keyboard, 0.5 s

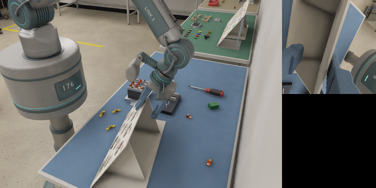R -12 494 634, -48 87 13, -84 -49 24, 50. Base. Camera 732, -1 57 82, 100 2 0

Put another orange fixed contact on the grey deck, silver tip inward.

> d2 r71 e1
